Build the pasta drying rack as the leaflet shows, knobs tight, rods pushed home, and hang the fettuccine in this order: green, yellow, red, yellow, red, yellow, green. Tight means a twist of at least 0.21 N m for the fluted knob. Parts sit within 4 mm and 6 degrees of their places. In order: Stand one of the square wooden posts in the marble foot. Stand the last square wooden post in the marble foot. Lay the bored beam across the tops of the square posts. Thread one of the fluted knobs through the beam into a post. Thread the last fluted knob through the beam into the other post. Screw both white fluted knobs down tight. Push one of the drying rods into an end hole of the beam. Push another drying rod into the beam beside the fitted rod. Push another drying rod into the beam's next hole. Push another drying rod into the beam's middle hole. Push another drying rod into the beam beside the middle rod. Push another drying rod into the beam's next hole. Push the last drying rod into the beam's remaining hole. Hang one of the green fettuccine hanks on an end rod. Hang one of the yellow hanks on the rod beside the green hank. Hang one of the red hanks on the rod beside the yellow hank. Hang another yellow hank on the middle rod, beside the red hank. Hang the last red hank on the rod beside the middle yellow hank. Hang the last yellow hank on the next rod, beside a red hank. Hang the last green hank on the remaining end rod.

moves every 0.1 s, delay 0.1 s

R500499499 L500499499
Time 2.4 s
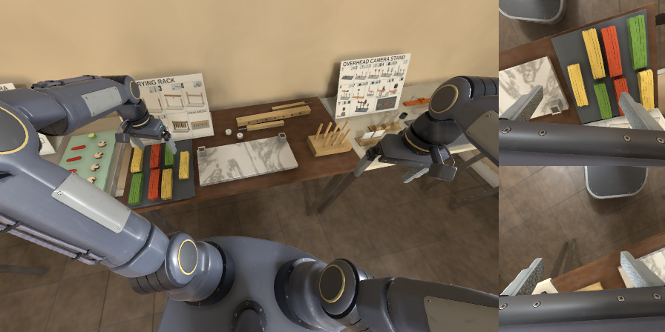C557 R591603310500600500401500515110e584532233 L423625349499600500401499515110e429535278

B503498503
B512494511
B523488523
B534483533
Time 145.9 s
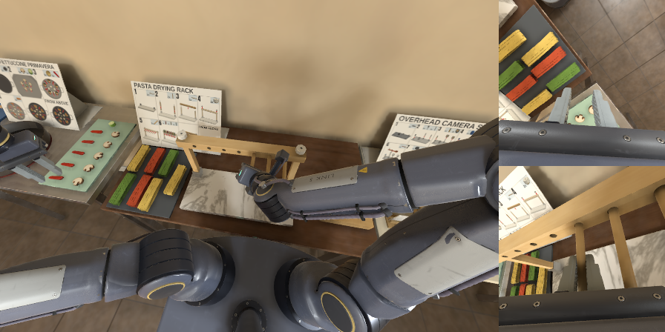C557 R505624330477563574587547486011e573533271 L367609311500600499421499439030e389570240

R503499507
R502499504500500500519
hold
R502499502
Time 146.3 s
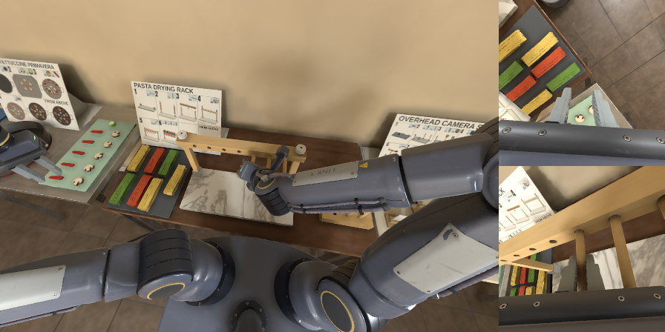C557 R506624333477564573587547486011e574533272 L367609311500600499421499439030e389570240

hold
hold
hold
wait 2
R503494492
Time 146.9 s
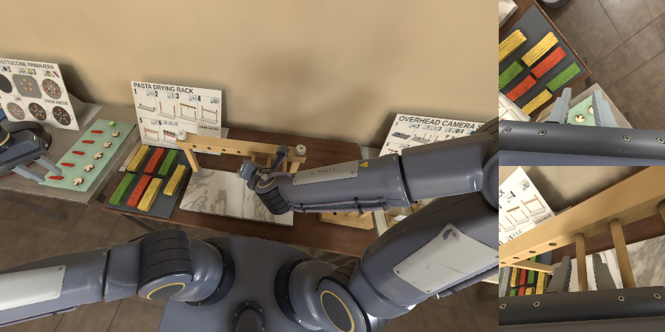C557 R506624333477564574587547486030e574533272 L367609311500600499421499439030e389570240

R505487483500500501505
R507481475499502502500
R510478473498505503500
R514477470494513508500
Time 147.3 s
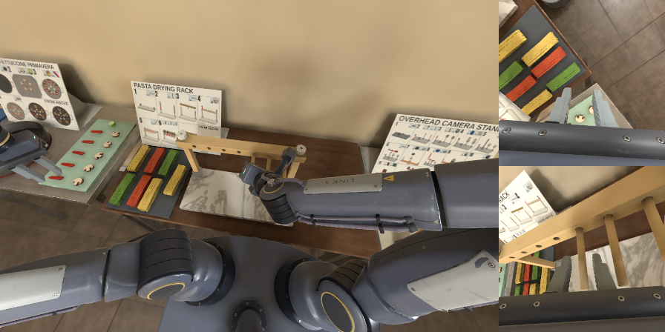C557 R508618326478564574586549484035e578531263 L367609311500600499421499439030e389570240

R516477468490521513497
R518480469489525516500
R521485472489527516500
R523491476490528516507
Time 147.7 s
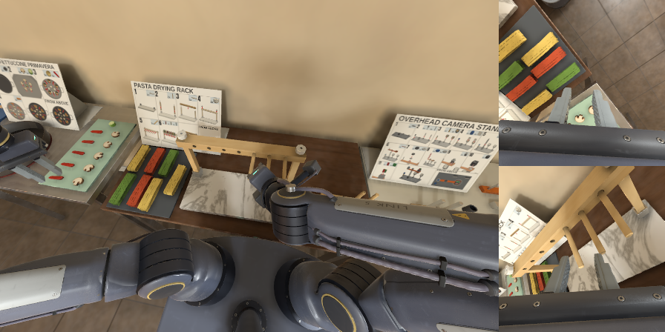C557 R515609313487570570566559453035e586531245 L367609311500600499421499439030e389570240

R525495480491529515500
R526499484492529515500
R527503488493530514500
R528507491494530513500
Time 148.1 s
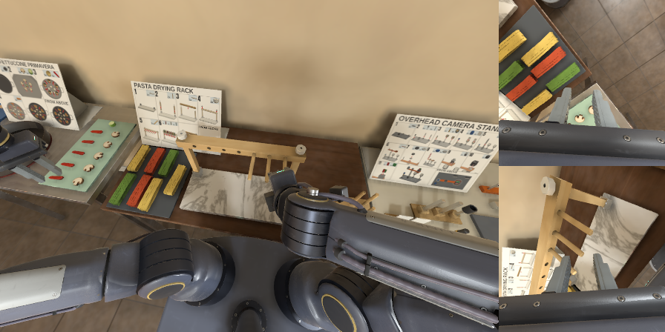C557 R525607305498577564525562426032e591534234 L367609311500600499421499439030e388571240

R527509494495531513500
R526510496496531512500
R526511497497531512500
R524512498498531511500
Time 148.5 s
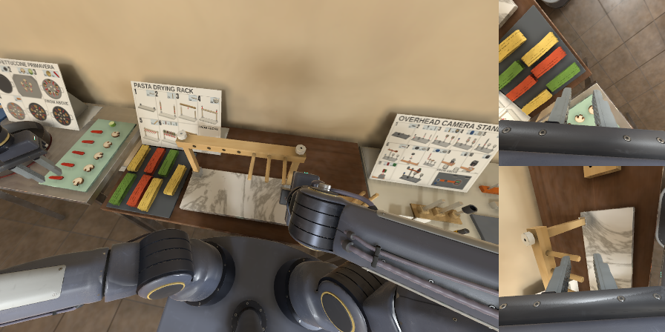C557 R536611303511582556477557421032e592535231 L367609311500600499421499439030e388571240

R523512499499531509500
R523513500500532509500
R521513501501532509500
R521513502502532508500
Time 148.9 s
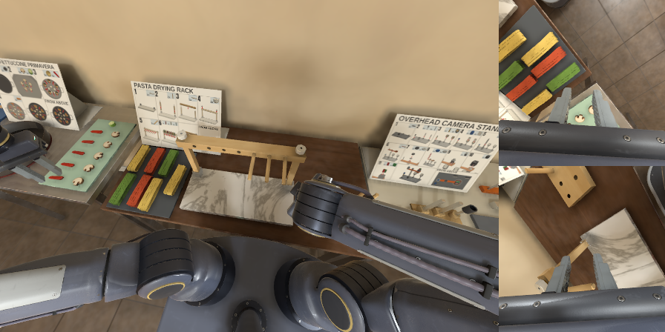C557 R546617303523585547436550442032e590534233 L367609311500600499421499439030e388571240

R521513502503532506500
R521514502504532505500
R520514503505531505500
R520514503506532505500
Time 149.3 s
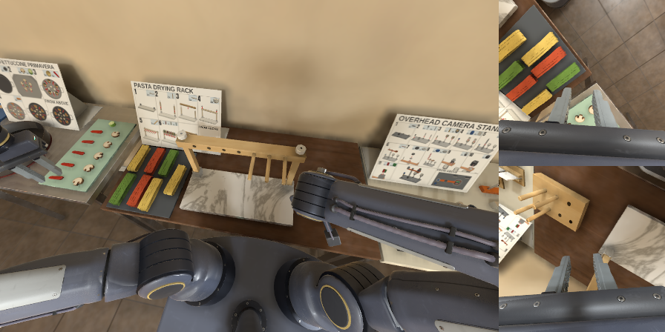C557 R555623304536586537412544481032e588532241 L367609311500600499421499439030e388571240

R520514502507532504500
R520514502508532502500
R520514502508532501500
R520514503509531501500
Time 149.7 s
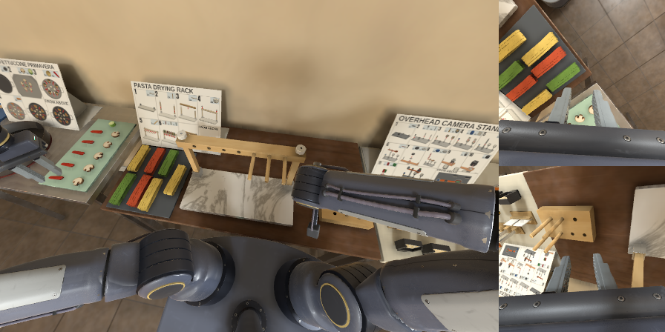C557 R563629305547585525413539529032e586532251 L367609311500600499421499439030e388571240

R521515503510532500500
R522515502511531499500
R522515501511530498500
R523516501512530497500
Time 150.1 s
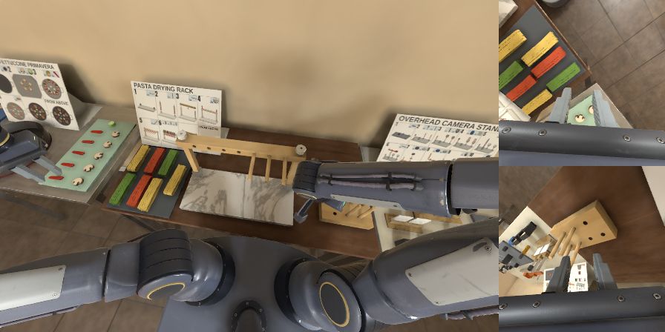C557 R572636307556581513437532571032e584533263 L367609311500600499421499439030e388570240

R524517502513530496500
R525518502513530495500
R527519502514529494500
R529522502514528493500
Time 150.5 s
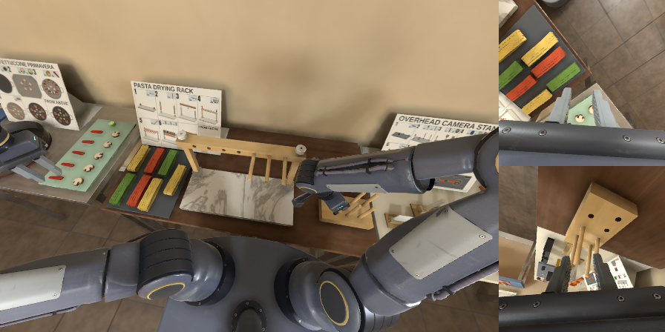C557 R583644308565576500478519596032e581536275 L367609311500600499421499439030e388571240

R529522502513525493500
R524519500511519494500
R517514498508512496500
R509507498
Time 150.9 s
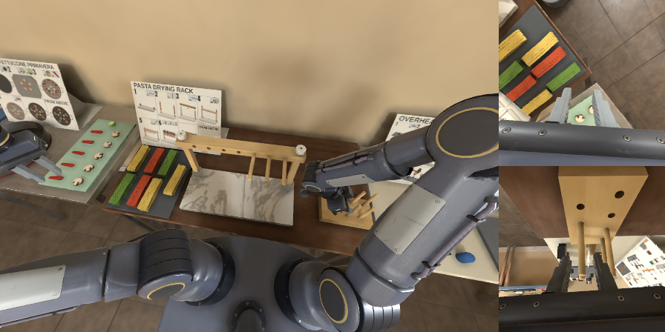C557 R594652309570570490512502599032e580542287 L367609311500600499421499439030e388570240

R503501499501501500500
hold
R500500499500500500500
R501500499
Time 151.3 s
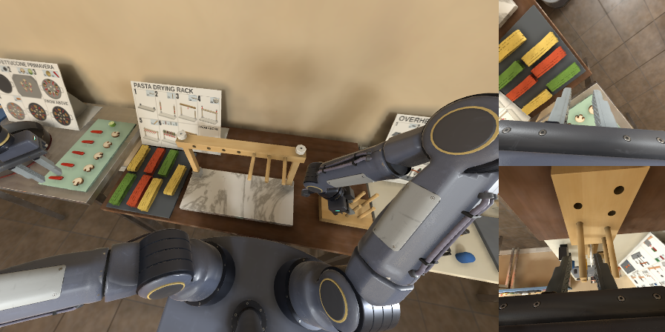C557 R595653308571570490515500599032e580543289 L367609311500600499421499439030e388570240

R502501499
R507505498
R512511497
R516516496
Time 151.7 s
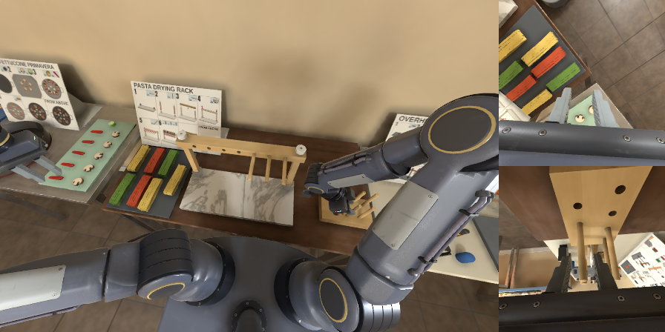C557 R597655308571570490515500599032e581543290 L367609311500600499421499439030e388570240

R517518495
R515515496
R511510498
R506505498
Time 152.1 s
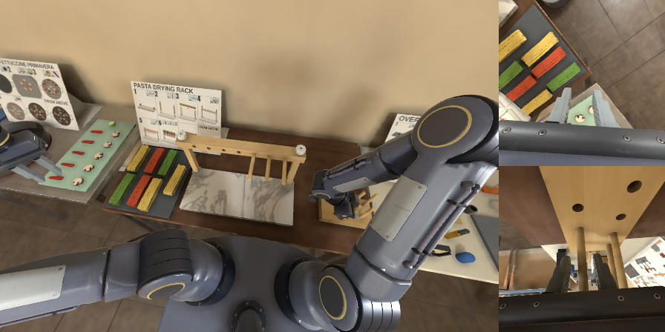C557 R603662307571570489515500599032e583547294 L367609311500600499421499439030e388570240

hold
hold
R501499500500500501468
hold
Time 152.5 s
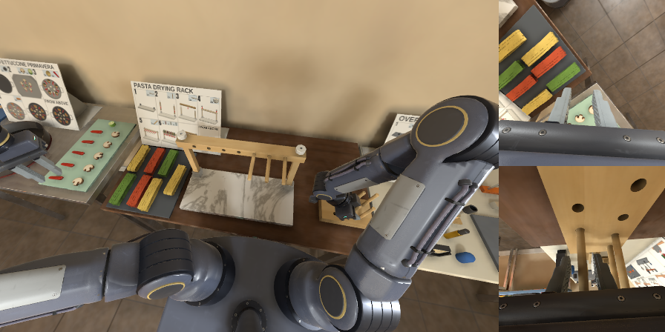C557 R604663307571570490515500599032e583548295 L367609311500600499421499439030e388570240

hold
hold
hold
hold
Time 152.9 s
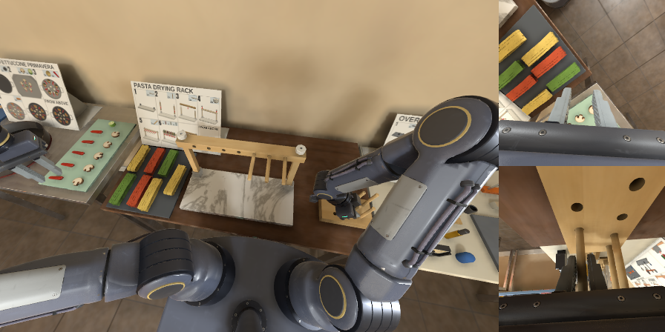C557 R604663307570571490515500599012e584548294 L367609311500600499421499439030e388570240

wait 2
R500499499
R500494499
R501488499
R501483499
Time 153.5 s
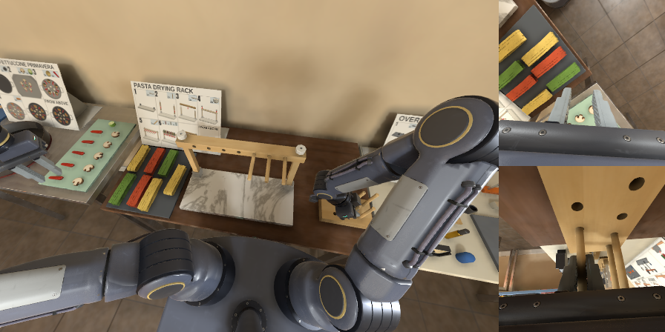C557 R604662307570570489515500599011e583547293 L367609311500600499421499439030e388570240

R501480499
R501483499
R501488499
hold
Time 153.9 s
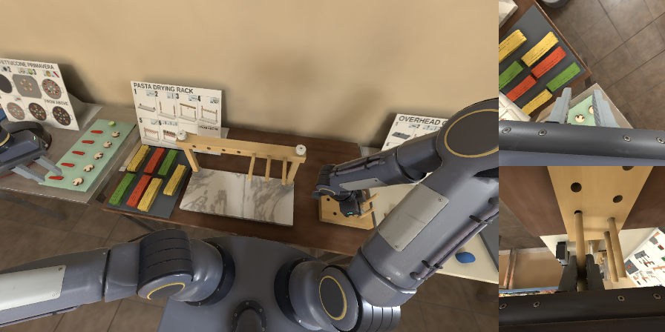C557 R604654307570571490515500599011e584542286 L367609311500600499421499439030e388570240

hold
hold
R498490500499498501500
R493480500497494502500
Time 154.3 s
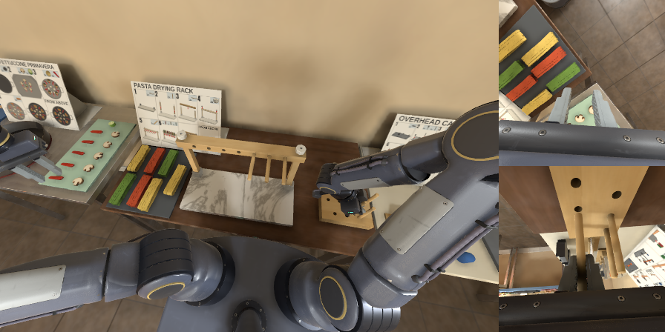C557 R604653307570571489515500599011e584541284 L367609311500600499421499439030e388570240

R482471500493487504500
R471466500490482505500
R463464501488477506500
R460467501486473507500
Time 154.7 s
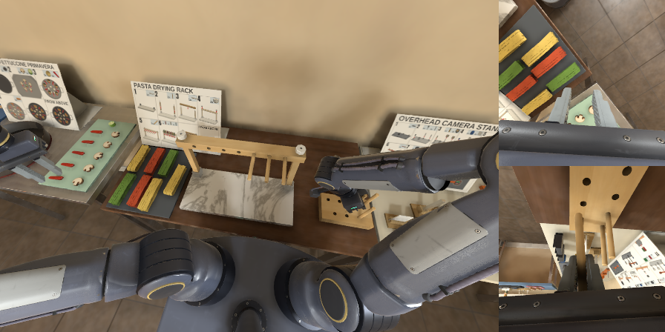C557 R596641308568573495497510599011e584535272 L367609311500600499421499439030e388570240

R460471501486472506500
R461473502487471505500
R463476502488471505500
R464478502488470504500
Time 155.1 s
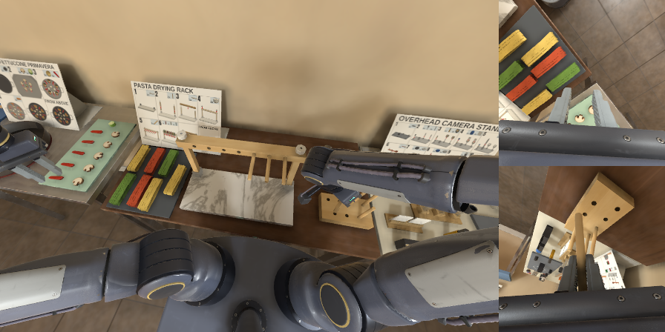C557 R579628308561579507456526586011e584532259 L367609311500600499421499439030e388570240

R465479502488470503500
R466479503489470502500
R468480503491470501500
R469480502492469500500
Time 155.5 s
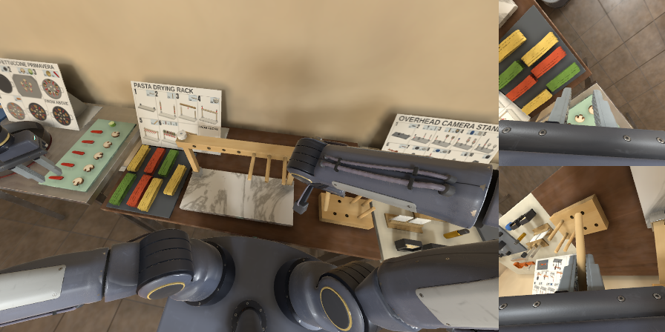C557 R563618309552584518423536552011e584531253 L367609311500600499421499439030e388570240

R469480502492469499500
R469480502492469498500
R469481502493469497500
R470481502494468497500
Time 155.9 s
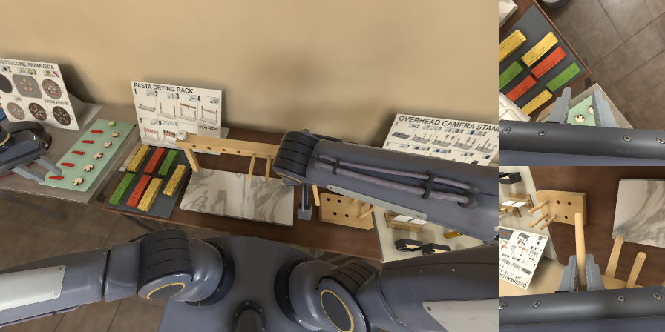C557 R548610310541586530409541507011e584531251 L367609311500600499421499439030e388570240

R471481502495468496500
R471481502496469495500
R470481502497469494500
R469480502498468494500
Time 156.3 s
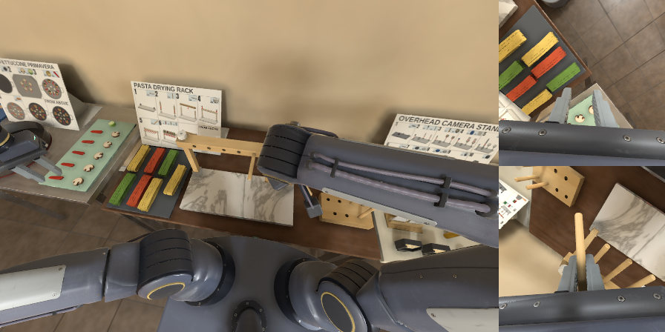C557 R535601311530586540420546462011e583531251 L367609311500600499421499439030e388570240

R470479502499469493500
R469479501500469492500
R469480502501469491500
R468480502501468490500
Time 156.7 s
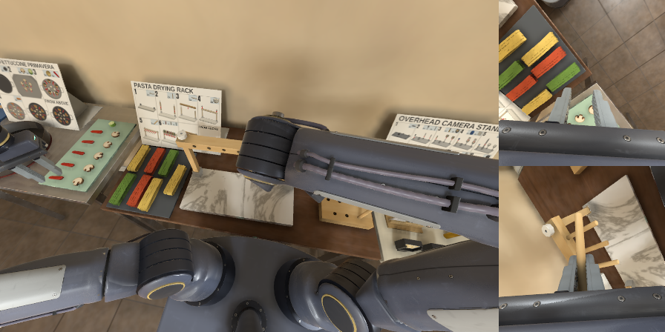C557 R521593312518585550451552430011e582531253 L367609311500600499421499439030e389570240

R467482501502469490500e492500516
R466485501503470490500e490500518
R464492502504471489500
R462500501506471488500
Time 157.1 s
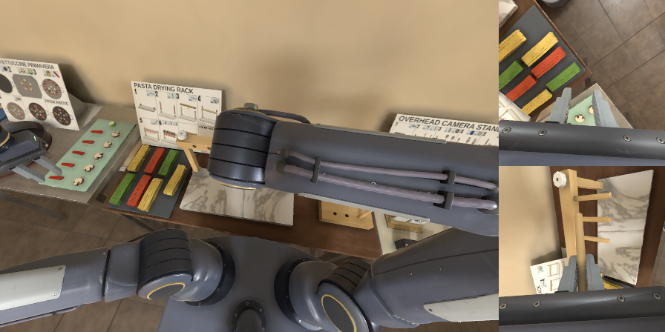C557 R506585313506581558496558419011e578531259 L367609311500600499421499439030e389570240

R469514501506473488500
R477527501507472488500
R487537501508472487500
R494544501508473486500
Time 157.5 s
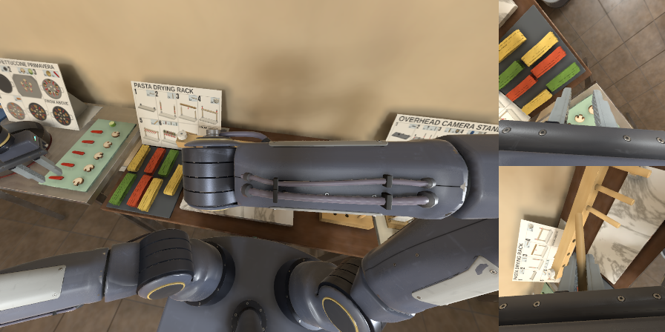C557 R492590314494576565541561432011e572531266 L367609311500600499421499439030e389570240

R499548503509474486500
R501552505510475486500
R502548510509478488500
R502543514508482489500
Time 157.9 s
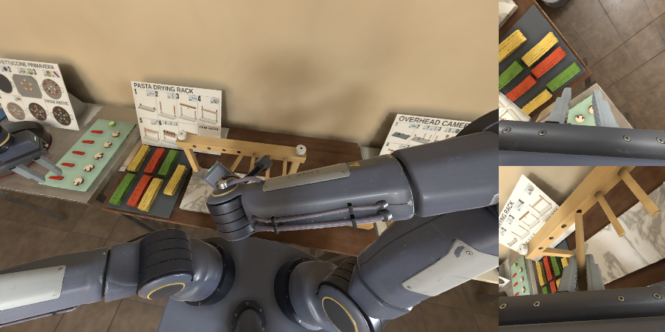C557 R490611315483568571575556464011e568532272 L367609311500600499421499439030e389570240

R503529516506487492500
R503513515503493496500
R503503509501497498500
hold
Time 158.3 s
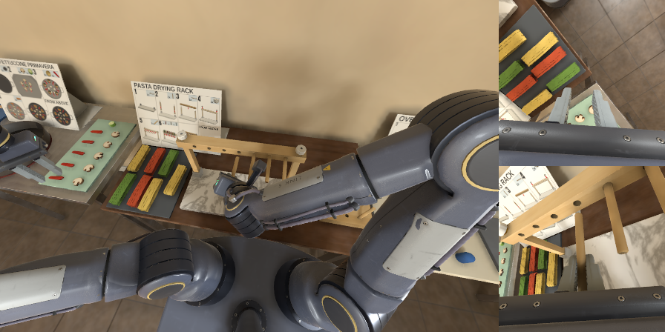C557 R491624322476565572586549485011e564535280 L367609311500600499421499439030e389570240

hold
hold
R502499504502501500500
R503498508503501500500
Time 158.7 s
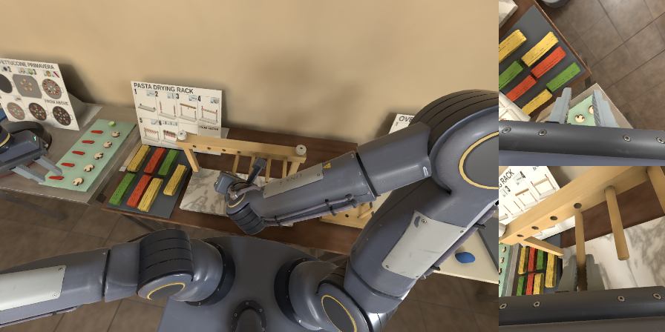C557 R491624323476564573587548486011e565535281 L367609311500600499421499439030e389570240

R503499509
R503499508
R503499507
R502499507
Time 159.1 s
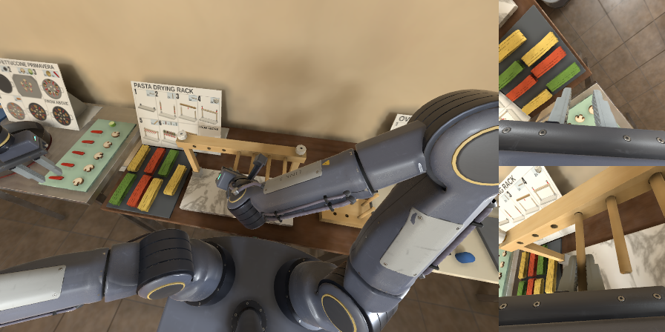C557 R492624327477563574587548487011e565536282 L367609311500600499421499439030e389570240

R502499504
hold
hold
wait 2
R502499506e502503505
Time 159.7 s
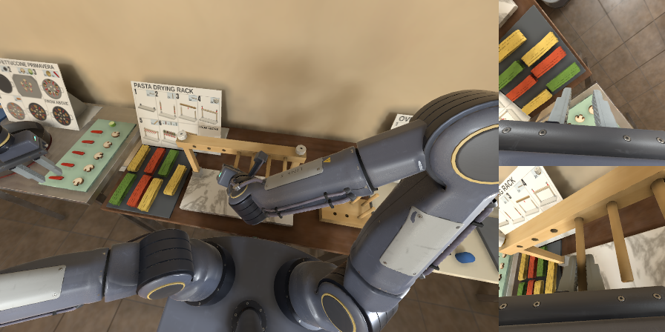C557 R492624329477563574587548487011e565536282 L367609311500600499421499439030e389570240

R503499512
R503499513
R502499510
R502500507
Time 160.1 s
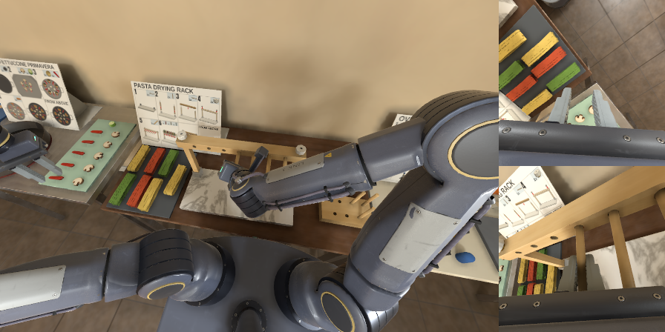C557 R492624333477563574587548486011e567537284 L367609311500600499421499439030e389570240

R502500504500500500519
hold
hold
R501500501
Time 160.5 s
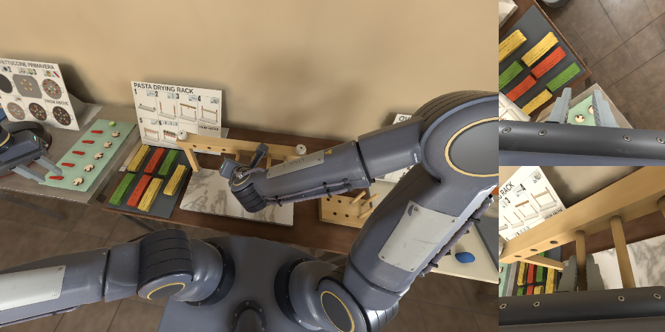C557 R493624335477563574587548486011e567537285 L367609311500600499421499439030e389570240

hold
hold
hold
R501499499
hold
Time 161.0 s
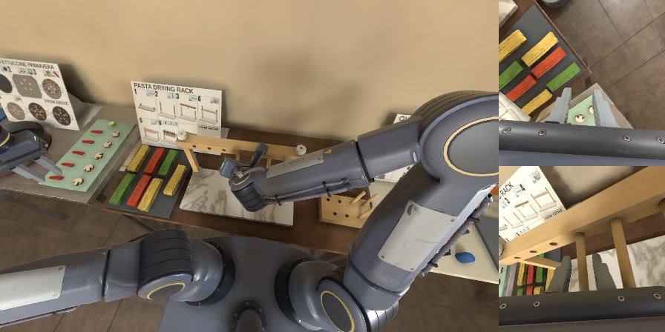C557 R493624335477563574587548486030e567537285 L367609311500600499421499439030e389570240

R501499499
hold
R501498498
R503493491
R506487484500500500505
R509481477500502501500
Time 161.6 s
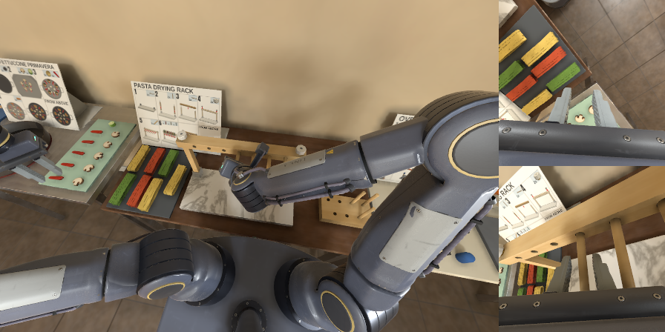C557 R493623334477563574587548486030e568537283 L367609311500600499421499439030e389570240

R511478472499504503500
R518474468496511508500
R526472467493519513497
R534477472491525515500
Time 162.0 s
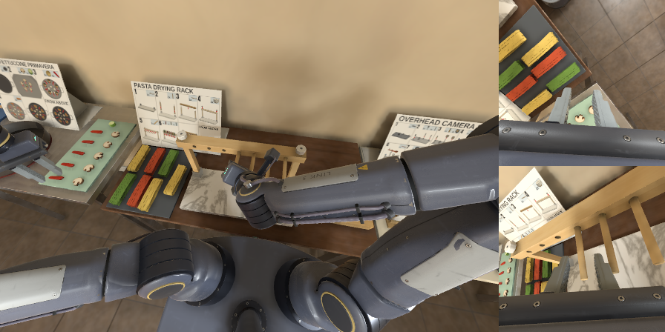C557 R498613323479564574582553478035e575532268 L367609311500600499421499439030e389570240

R539483480491527516500
R542490488492528517507
R542495494493528517500
R541499498494529516500
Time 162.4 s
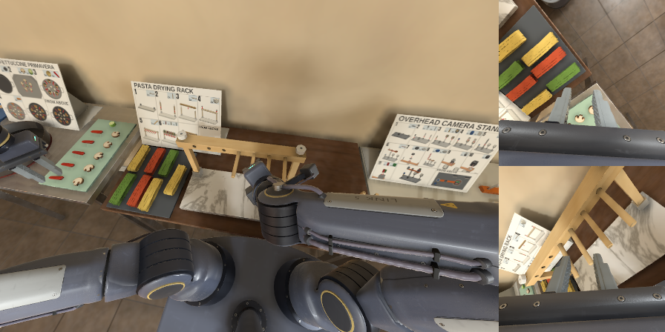C557 R514606314491569572553564445032e585531247 L367609311500600499421499439030e389570240

R538501500495529515500
R537503501497529515500
R536505501498529515500
R535507500499529515500
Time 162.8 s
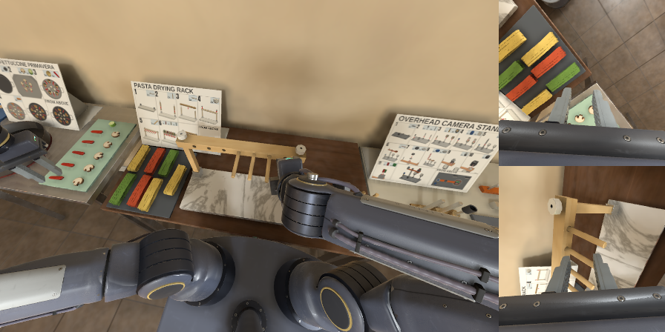C557 R530606314504574568508567426032e589533235 L367609311500600499421499439030e388571240

R534509500500529514500
R532510500501530513500
R531511500501530513500
R531513500502530513500
